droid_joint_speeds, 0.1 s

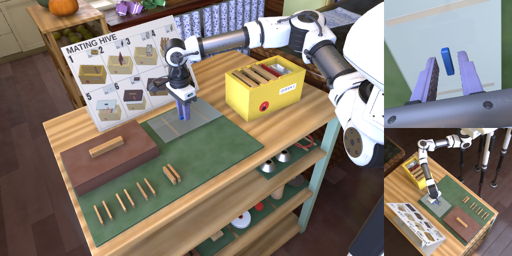R joints 24 105 -95 95 -75 84 -27, 731 218 39, 0 0 -100, 99 12 0, 27. Torso joints 579. Base. Camera 39 479 594, 71 -29 -64, -45 -89 -9

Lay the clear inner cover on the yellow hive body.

[0.00, 0.00, 0.00, 0.00, 0.00, 0.00, 0.00, 1.00, 0.000, 0.000, 0.000, 0.00]
